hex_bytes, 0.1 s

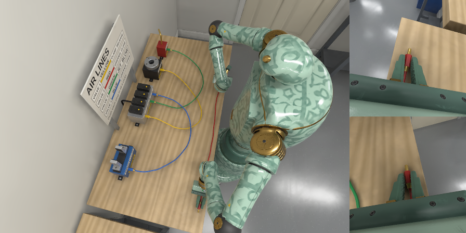R 265 1131 786, 17 68 71, 97 0 -23, 14. L 85 1130 26, -18 68 -71, -97 -2 24, 14. Base. Camera 1147, -3 91 41, 100 4 0

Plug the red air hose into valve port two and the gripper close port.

800800800800800800FF1800800800800800800FF0800800800
